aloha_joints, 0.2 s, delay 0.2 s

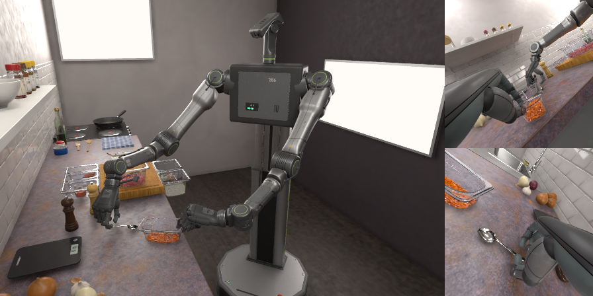R joints 30 30 59 44 -58 -27, 752 -457 12, 0 0 -100, 96 28 0, 10, tips 21 36 128, 21 76 130, 7 52 89, -12 48 79, -25 46 71. L joints 42 -7 37 88 -56 -98, 718 -144 63, 17 -69 -71, -24 67 -71, 0, tips 19 -45 148, 20 -65 149, 7 -53 74, -12 -51 67, -26 -50 60. Torso joints 942. Camera 1582 399 722, -87 -37 -32, -39 92 0
[0.732, -0.125, 0.639, 1.539, -0.983, -1.718, 0.00, 0.019, -0.045, 0.148, 0.020, -0.065, 0.149, 0.007, -0.053, 0.074, -0.012, -0.051, 0.067, -0.026, -0.050, 0.060, 0.526, 0.516, 1.033, 0.760, -1.005, -0.470, 0.09, 0.021, 0.036, 0.128, 0.021, 0.076, 0.130, 0.007, 0.052, 0.089, -0.012, 0.048, 0.079, -0.025, 0.046, 0.071, 0.942]

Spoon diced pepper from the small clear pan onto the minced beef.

[0.732, -0.125, 0.637, 1.543, -0.983, -1.721, 0.00, 0.021, -0.053, 0.145, 0.021, -0.054, 0.145, 0.007, -0.053, 0.075, -0.012, -0.051, 0.067, -0.025, -0.049, 0.061, 0.523, 0.511, 1.025, 0.760, -0.996, -0.476, 0.09, 0.020, 0.036, 0.128, 0.021, 0.075, 0.129, 0.007, 0.052, 0.089, -0.012, 0.048, 0.079, -0.026, 0.046, 0.071, 0.942]
